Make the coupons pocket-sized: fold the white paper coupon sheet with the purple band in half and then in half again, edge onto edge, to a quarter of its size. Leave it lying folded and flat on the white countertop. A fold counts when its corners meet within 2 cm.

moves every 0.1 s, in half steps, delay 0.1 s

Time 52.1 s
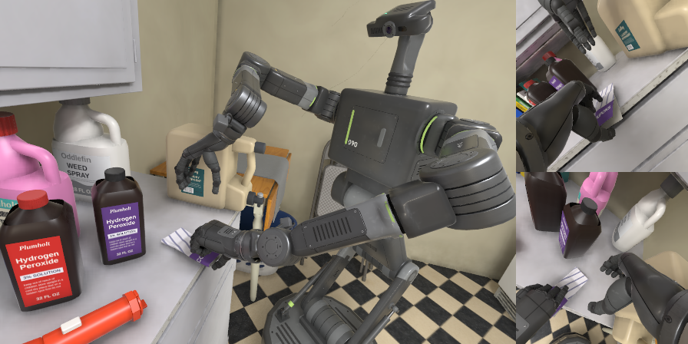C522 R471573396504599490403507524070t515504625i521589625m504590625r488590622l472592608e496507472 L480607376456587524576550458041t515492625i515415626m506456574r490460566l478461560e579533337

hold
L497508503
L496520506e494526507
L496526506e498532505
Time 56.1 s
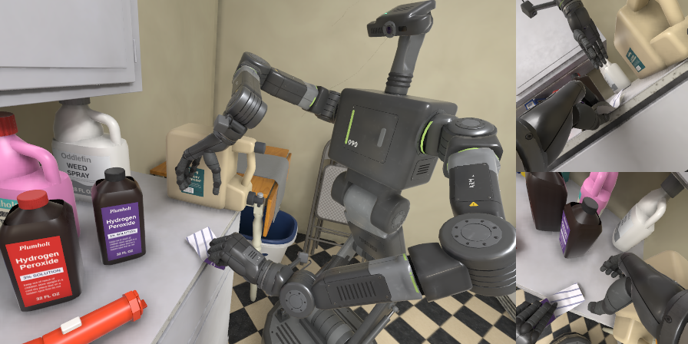C522 R473575394505599491403507524070t515504625i521589625m504590625r488590622l472592608e496508471 L486608377428558539550582472000t514461625i516448626m506456572r490460563l479461557e593558334

R541558473506500500500 Lm500500497r500500497
R542566470e513536452 Lm500500497l500499498
R545582472e515542451 Lm500500497r499499498
R540590476e515548455 Lm500500497l500499499
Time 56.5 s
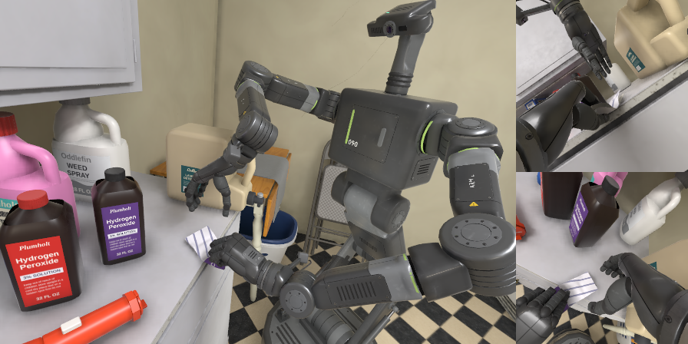C522 R481589388505600494403506525070t515504625i521589625m504590625r488590622l472592608e499515461 L486607377428557539550582472000t514462625i516448626m506456569r490460560l479460555e593558334

R530586484e511550463 Lr500499499
R516568492 Lr500499499l500500499
R506550500
R503532503 Li501506498
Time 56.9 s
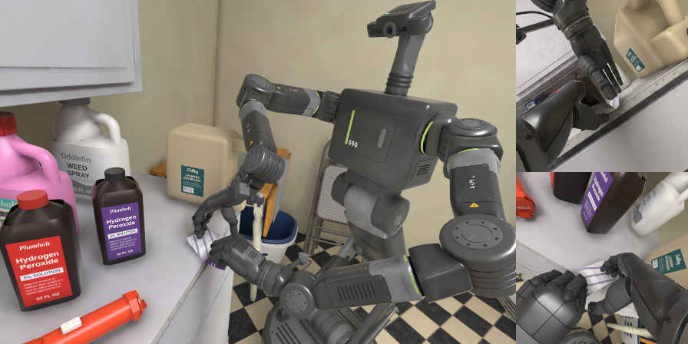C522 R485604386505600494403506525070t515504625i521589625m504590625r488590622l472592608e500524456 L486608377428557539550582472000t514462625i516448626m506456567r490458559l478460554e593558334

R501514504 Lt501495498i500502499m500501502r500500502l500500502
R501504502 Lt501500499i500496500m500500505l501501504
Rm500500501 Lt500503500i499495500m500500507r500503504l500501503
Li499495500m500500506r500502504
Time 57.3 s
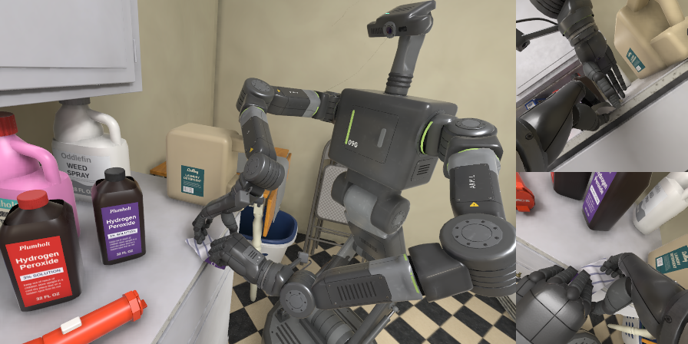C522 R485605386504600494403506525070t515504625i521589625m504589625r488590622l472592608e501525456 L486607377428557539550582472000t515462624i516445626m506456572r490459562l479461557e593558334

Lm500500502l500500502
Lm500500501r500500502
Rm501501501 Lr500499502
L499498503500506500500l501500501
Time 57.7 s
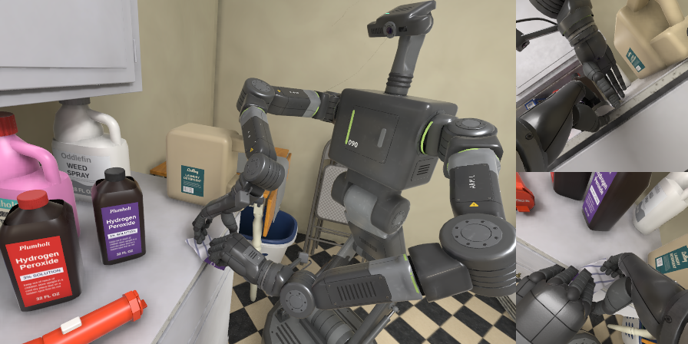C522 R485605386504600494403505525070t515504625i521589625m504589625r488590622l472592608e501525455 L486608377428557539550582472000t514464625i516442626m506456575r490460565l478461559e593558334

L497498499500520500500
L494496496500534500500
L492496497500540500500
L493498498500542500500
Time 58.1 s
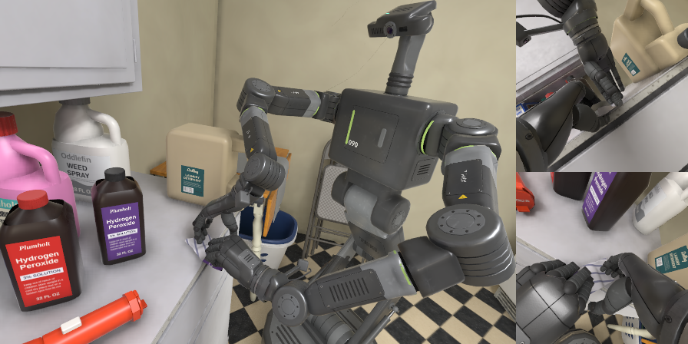C522 R485605386504600494403505525070t515504625i521589625m504589625r488590622l472592608e501525455 L485607376436557552544582464000t514464625i516442626m506456575r490460566l479461559e585554337

L495498498498540501500
L497498499497534499500
L498498501499520498500
Rm500502501
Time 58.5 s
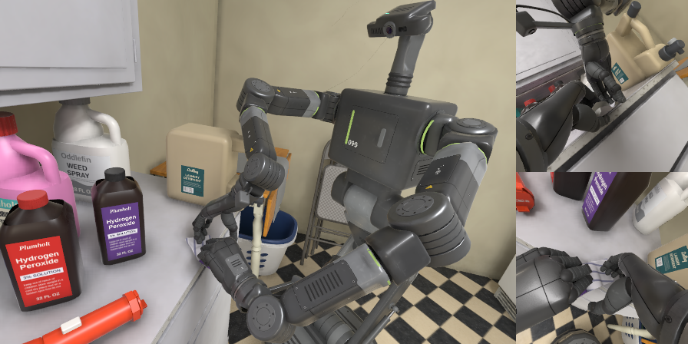C522 R485605386504600494403505525069t515504625i521589625m504589625r488590622l472592608e501525455 L485608376450558564535582454000t514464625i516442626m506456575r490460566l479461559e575556345

hold
Lt501493500i501506500
hold
Lt500493499i501507499
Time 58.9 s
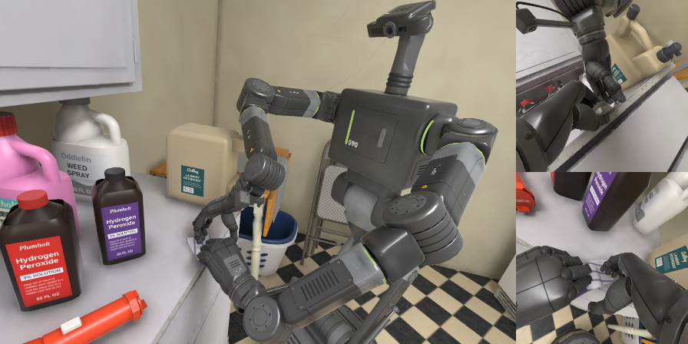C522 R485605386504600494403505525070t515504625i521589625m504589625r488590622l472592608e501525455 L485608376450558565535582455000t515461625i516445626m506456575r490460566l479461559e575556345

Rm501502501 Lt500493499i501507498
Lt500496499i501507498
Li501505499
Lt500491497i501509497m500500498r500500498l500500499
Lm500500497r500500497l500500497
Lm500500497r500500497
Lm500500497r500500497l500500498
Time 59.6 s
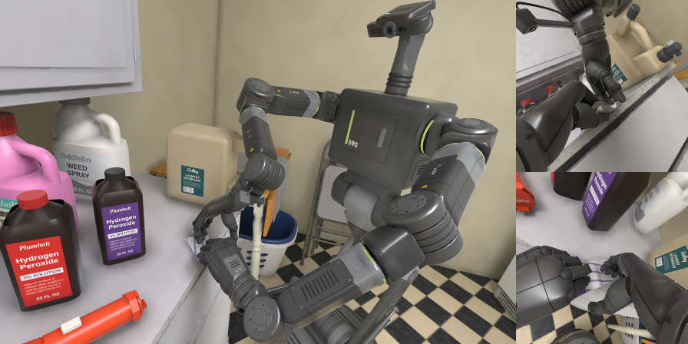C522 R485605386504600494403505525070t515504625i521589625m504589625r488590622l472592608e501525455 L485608376450558565535582455000t515460625i516446626m506456572r490460564l479461557e575556345

Rm500503500 Lm500500497r500500497l500500498
Lm500500497l500499498
Lm500500497r500499498
Lm500500497l500499499
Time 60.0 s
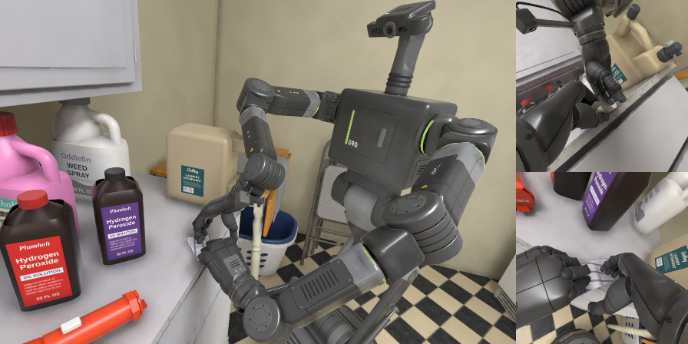C522 R485605386504600494403505525070t515504625i521589625m504590625r488590622l472592608e501525455 L485608376450558565535582455000t515460625i516446626m506456568r490459560l478460554e575556345

Lr500499499
hold
Lt500495498i501506498m500501501l501501501
Rm500502501 Lt500501499i500500499m500501504r500500502l500500502
Lt500506499i499495499m500501507l501502503
Lt500506499i499494499m500500506r500502504l501502503
Lt500506500i499494500m500500503l501501503
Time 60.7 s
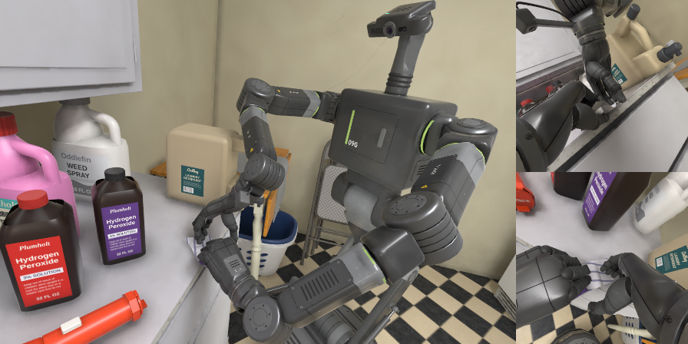C522 R485605386504600494403505525070t515504625i521589625m504590625r488590622l472592608e501525455 L485608376450558565535582455000t515463624i516444625m506457572r490459562l479461557e575556345

Lt500503500m500500501r500501503l500500502
Lt500501500i500499500
Ll500500501
Lr500499501
R501502504
R506502504 L502498499500502500500
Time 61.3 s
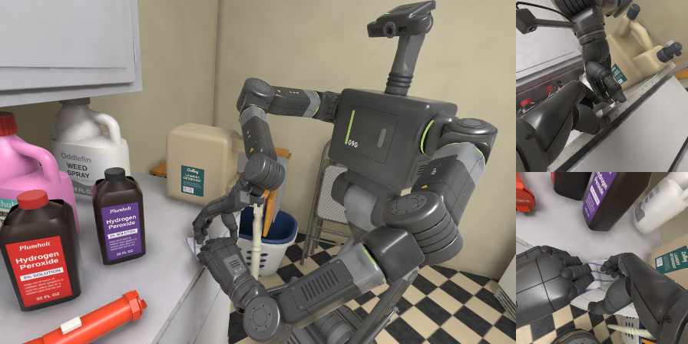C522 R485605386504600494403505525070t515504625i521589625m504590625r488590622l472592608e501525455 L485608376450558565535582455004t515467624i516440625m506457574r490460566l479461560e575556345

R512502502m500502501 L500496496500504500500
R518502502 L502498493498506501500
R520502501 L500498494
R516502502m500498501 L501498497500502500500
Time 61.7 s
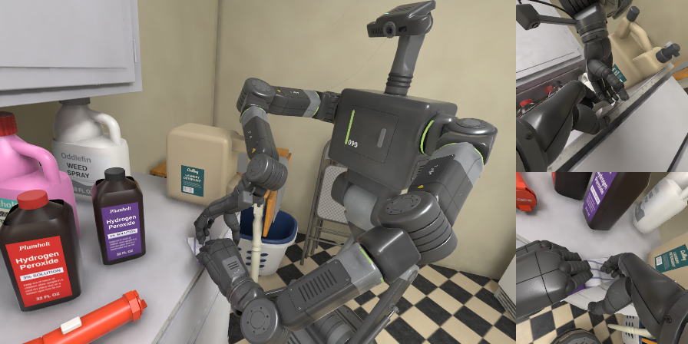C522 R487605386504600494403505525072t515504625i521589625m504593626r488590622l472592608e501525455 L485608375452558566534582453004t515467624i516440625m506457574r490460566l479461560e574557347

Rm500497501
Rm500496501
Rm500495500
Rm499495500
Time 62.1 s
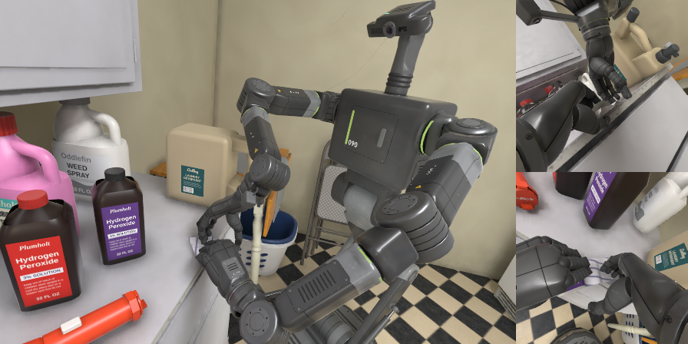C522 R488605386504600494403505525071t515504625i521589625m504592626r488590622l472592608e501525455 L485607374452558566534582453004t515467624i516440625m506457574r490460566l479461560e573557348

Rm499495500 Lt500506500i499494500
Lt500511500i499488500
Lt500512500i499488500
hold
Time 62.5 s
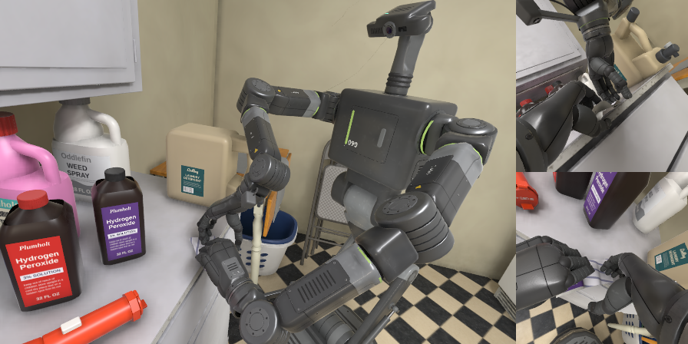C522 R488605385504600494403505525070t515504625i521589625m504589625r488590622l472592608e501525455 L485608375452558566534582453018t515476624i515430625m506457574r490460566l479461560e573557348

Rm500498500
Lt500501500
hold
Rm501499500
R503502503501500497500
R503504501505500496500
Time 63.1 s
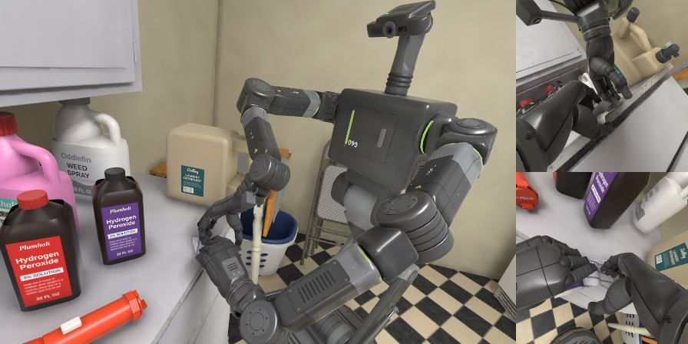C522 R488605386504600494403506525069t515504625i521589625m504588625r488590622l472592608e501525455 L485607375452558566534582453023t515480624i515427625m506457574r490460566l479461560e573557347

R503506501509498494500m500500501
R503506501509498496500
R503506503507496497500m500501501
R504506505505488496500 L501498502500496500500
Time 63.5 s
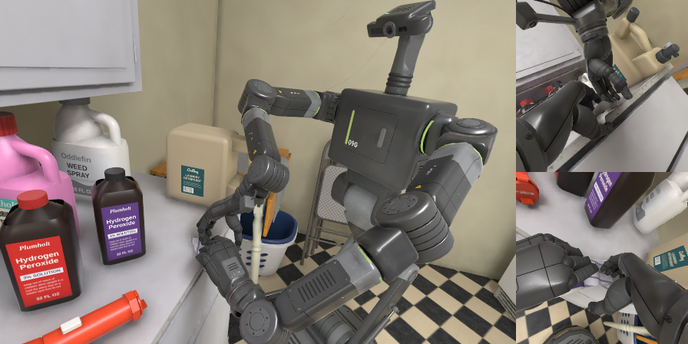C522 R488605385505600500403505524069t515504625i521589625m504588625r488590622l472592608e502526453 L485607374452558566534582453023t515480624i515427625m506457574r490460566l479461560e573557348

R506506509503482497500 L501498504500494500500
R506506510501478497500m500502501 L503496503500492500500
R506506510499476496500i501499501e487490522 L503496503500492500500
R504506511499476496500 L501498504498490501500
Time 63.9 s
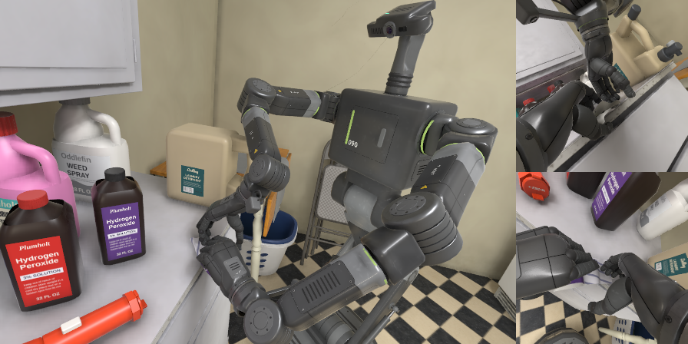C522 R488605387505600502401505511070t515504625i520591625m504588625r488590622l472592608e501524455 L485607375449557564536582455023t515480624i515427625m506457574r490460566l479461560e576556345

R504506511499480496500m500503501 L501498504
L501498504500496500500
Ri502497500
Rm499504501
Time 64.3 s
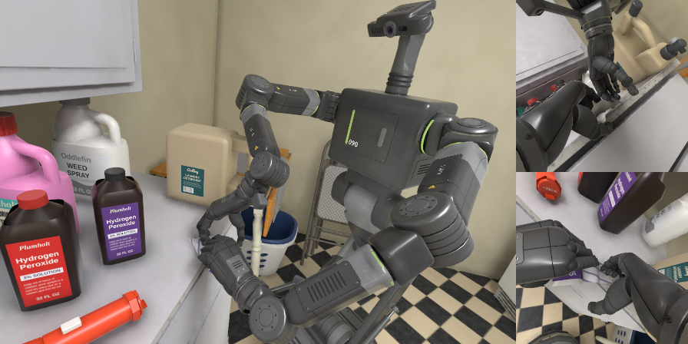C522 R489605388505600501400505502070t515504625i521591626m505588625r488590622l472592608e500523458 L485607375447557562537582456023t515480624i515427625m506457574r490460566l479461560e577555343

hold
Ri501498500
Ri501498500
Rm499504501
Rm499505501
hold
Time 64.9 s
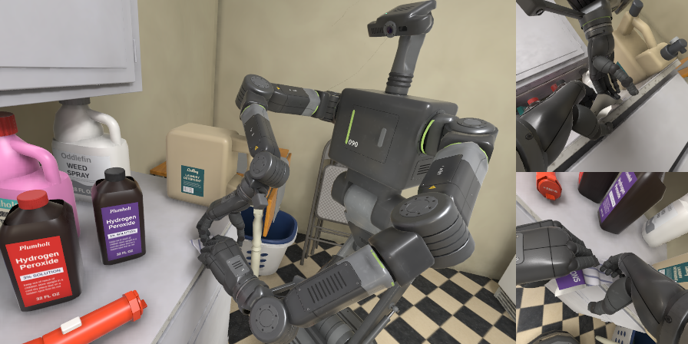C522 R489605387505600502400505502069t515504625i522588625m504589625r488590622l472592608e499523458 L485607375447557562537582456023t515480624i515427625m506457574r490460566l479461560e577555343

L501498502t500499500
L502498499500502500500t500497500i500502500
Ri500500501m500505501 L504496494500504500500t500499500i500499500
L506496493500506500500t500496500i500504500
Ri499501500 L506498493500508500500t500497500i500502500
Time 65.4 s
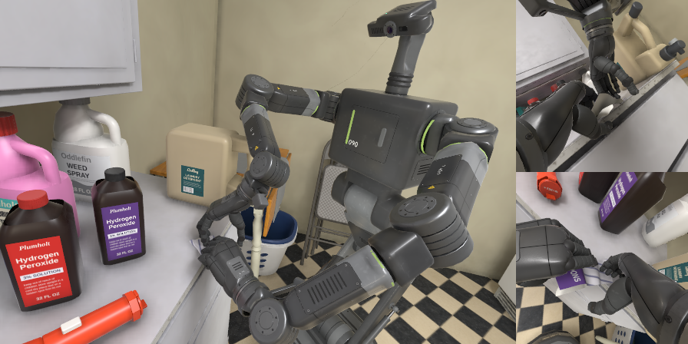C522 R489605387505600501400505502069t515504625i522588626m504589626r488590622l472592608e499523458 L486607374448557563536582456020t515478624i515428625m506457574r490460566l479461560e577555343

Rm500505500 L503502497t500501500i500499500
L500508500t500496500i500504500
L499508503i500504500
L500506504t500495500i500505500
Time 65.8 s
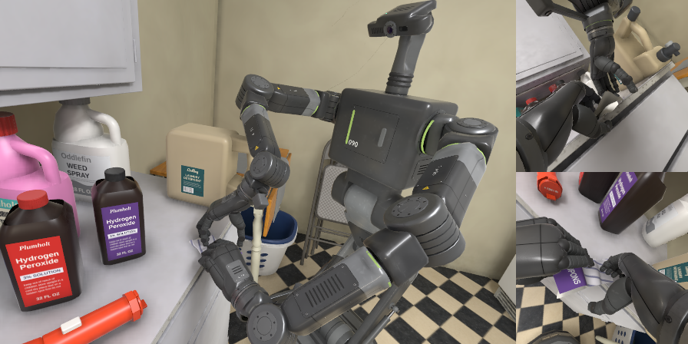C522 R489605387505600501400505502070t515504625i521589626m503590625r488590622l472592608e499523458 L486609373450557565535582455015t515474624i515431625m506457574r490460566l479461560e576557345

Ri499501500 L498502505t500496500i500504500
Rm501503501 L496498506t500496500i500505500
L496496506t500496500
L498494505t500496500i500505500
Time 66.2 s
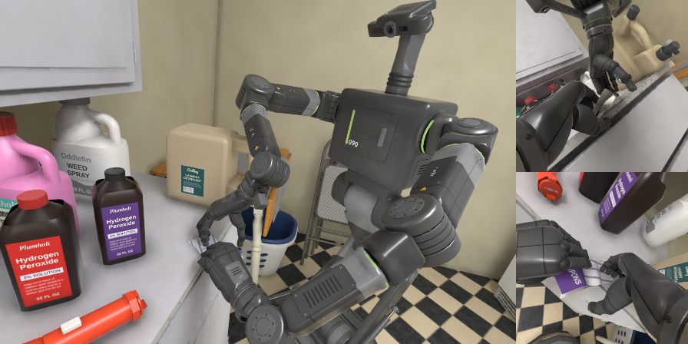C522 R489605387505600501400505502070t515504625i521589626m503590625r488590622l472592608e500523458 L486609373450557565535582455007t515469624i515436625m506457574r490460566l479461560e575557346

L498492507t500496500i501505500
Rm501503501 L498492505t500496500i501505500
L498494505t500496500i501505500
Rm501502501 L499496503t500496500i500505500
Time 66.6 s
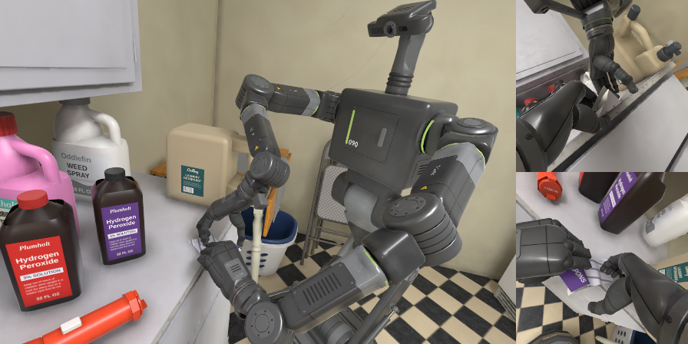C522 R489605387505600501400505502070t515504625i521589626m504590625r488590622l472592608e499523458 L485608374450557565535582455000t515464624i516442625m506457574r490460566l479461560e575557346

Lt499496500i500505500
Ri499501499 Lt499496500i500505500
Ri499502499m501502501 Lt500495500i501505500
Lt500495500i501506499
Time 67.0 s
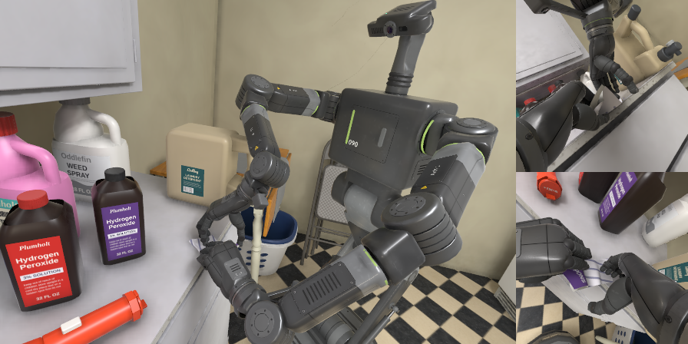C522 R489605387505600502400505502070t515504625i520590625m504590625r488590622l472592608e499523458 L485608374450557565535582455000t515461625i516447626m506456574r490460566l479461560e575557346

Ri500501500 Li500504499
Ri500499501 Lt500492497i501508497m500500498r500500499l500499499
Ri501499501 Lt501491496i502508497m500500497r500500497l500500497
Lt501491497m500500497
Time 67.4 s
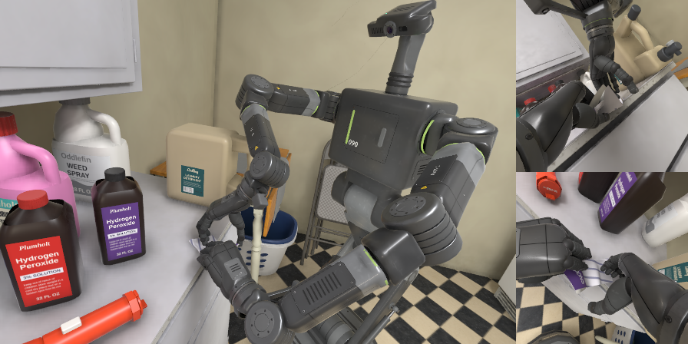C522 R489605388505600502400505502070t515504625i520590625m504590625r488590622l472592608e500523458 L485608374450557565535582455000t515461625i517447626m506456573r491460565l479461558e575557346

Lm500500497r500500497l501500497
L500498504m500500497r500500497
Lm500500497l500499498
Lm500500497r499499498
Lm500500497l500499499
Ri501499500 Lr500499498l500499499
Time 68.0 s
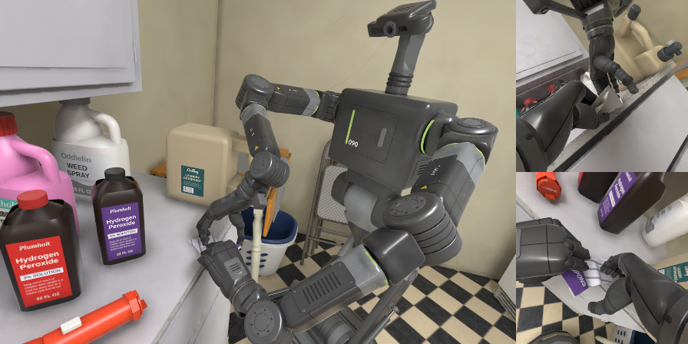C522 R489605388505600502400505502070t515504625i521590626m505589625r488590622l472592608e500523458 L485608374449557565535582455000t516460625i517447626m506456567r490459560l479460554e575556346

Lr500499499
R503504503
R503488503m500503501
R501466504
R492434507497504499500m499501500
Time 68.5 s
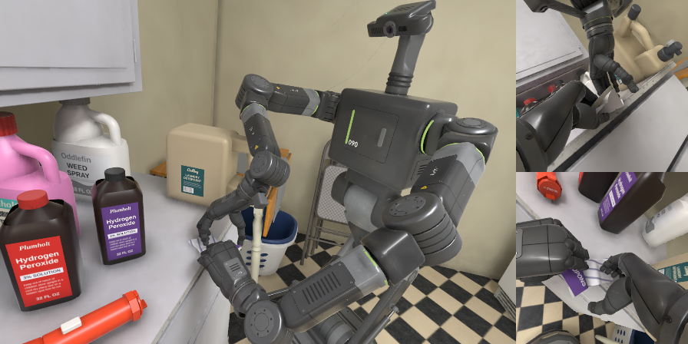C522 R489603388506600502400506502071t515504625i522589626m505592626r488590622l472592608e499522458 L485608374450557565535582455000t516460625i517447626m506456567r490458559l478459554e575556346

R485410512493512498500i499500500m499498499e495446526
R471398518489518500500e492444535 L511490500497494497500
R453396523489524500500e493448537 L521484498493486494500
R440410524492526501500 L526480494491482495500
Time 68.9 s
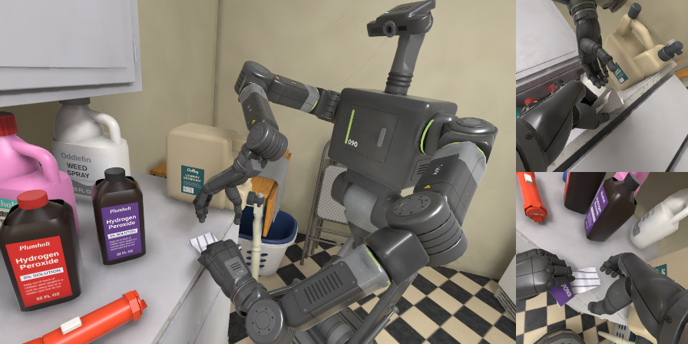C522 R483585390506600495401507513070t515504625i521589626m504590625r488590622l472592608e498511465 L486607374448560561539580455000t516460625i517447626m506456567r490458559l478459554e579553341

R433422522494526500500 L526480496491480495500
R453450517496516501500 L528482495493480492500
L533486496492478490500
L535486495492476490500
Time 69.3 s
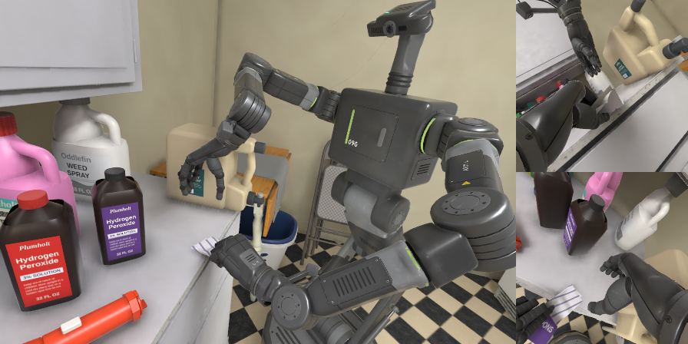C522 R474575393505600492403507524070t515504625i521589626m504590625r488590622l472592608e497508469 L491604372443565550549576457000t516460625i517447626m506456567r490458559l478459554e590545332

R501498502500500500500 L535488495492476490500
L533490496491476488500
L533494496493476488500
L533496496493476488500
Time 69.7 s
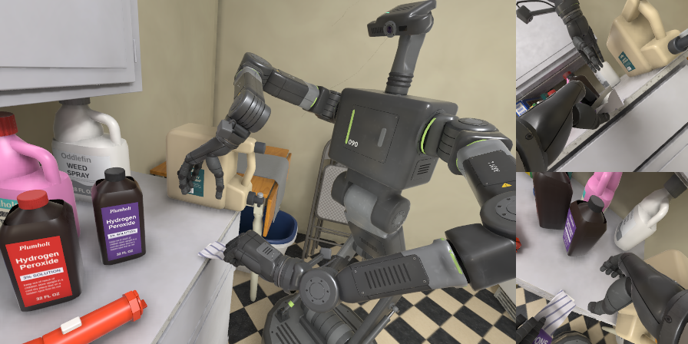C522 R474575393505600492403507524070t515504625i521589626m504590625r488590622l472592608e497508469 L498603370441572537561569462000t516461625i517447626m506456567r490458559l478459554e602543326

L533496496492476486500
L529500497492478486500e564540494
L525504499492482484500e559556502
R501498504 L523506497493484483500
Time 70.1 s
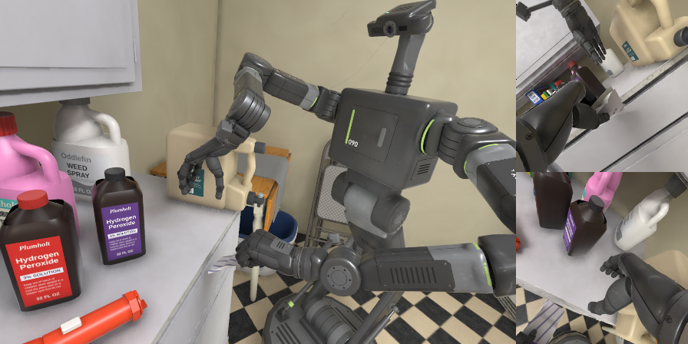C522 R474575393505600492403507524070t515504625i521589626m504590625r488590622l472592608e497508469 L504603369444579524573561468000t515461625i517447626m506456567r490458559l478459554e615550324

L520506496493482483500
L514508499493480481500
L505510502491480478500e511548517
L496506501494484479500e488516507
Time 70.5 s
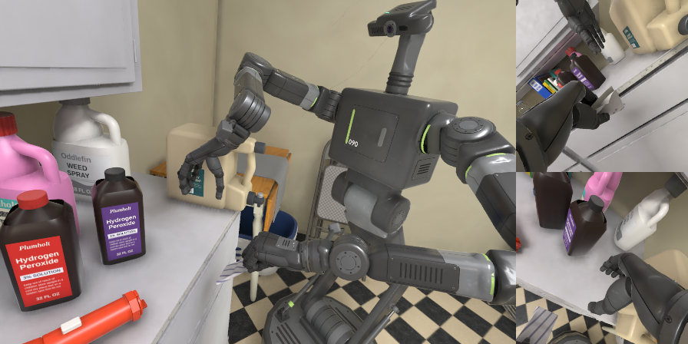C522 R474575393505600492403507524070t515504625i521589626m504590625r488590622l472592608e497508469 L507606367453587514584549476000t515461625i517447626m506456567r490458559l478459554e621562328

L493504503496492484500
L494502502496498491500
hold
hold
